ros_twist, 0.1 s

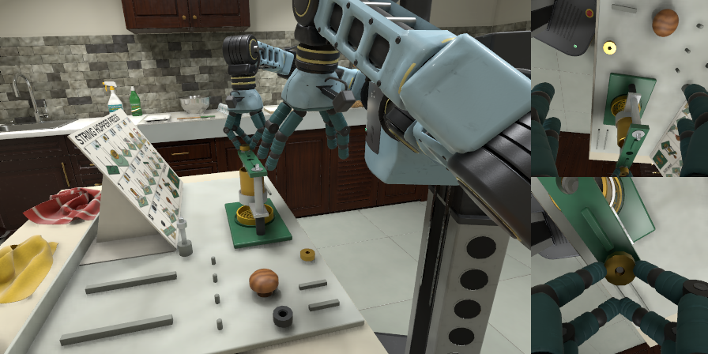R 423 -1 194, -1 0 -100, 99 -14 -1, 21, tips 18 -18 130, 19 19 130, -19 5 126, -19 -5 125. L 262 259 242, 14 -21 -97, 85 53 1, 112, tips 18 66 131, 19 -66 131, -19 -67 131, -19 66 131. Base. Camera 229 754 377, 19 -92 -34, -98 -18 -4

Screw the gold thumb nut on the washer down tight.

right_twist: {linear: {x: -0.002, y: -0.004, z: 0.000}, angular: {x: 0.00, y: 0.00, z: -0.19}}
right_gripper: {position: 0.006}
right_thumb: {thumb_x: 0.000, thumb_y: 0.000, thumb_z: 0.000}
right_index: {index_x: 0.000, index_y: 0.000, index_z: 0.000}
right_middle: {middle_x: 0.000, middle_y: 0.000, middle_z: 0.000}
right_ring: {ring_x: 0.000, ring_y: 0.000, ring_z: 0.000}
left_twist: {linear: {x: 0.000, y: 0.000, z: 0.000}, angular: {x: 0.00, y: 0.00, z: 0.00}}
left_gripper: {position: 0.112}
left_thumb: {thumb_x: 0.000, thumb_y: 0.000, thumb_z: 0.000}
left_index: {index_x: 0.000, index_y: 0.000, index_z: 0.000}
left_middle: {middle_x: 0.000, middle_y: 0.000, middle_z: 0.000}
left_ring: {ring_x: 0.000, ring_y: 0.000, ring_z: 0.000}
cmd_vel: {linear: {x: 0.000, y: 0.000}, angular: {z: 0.00}}
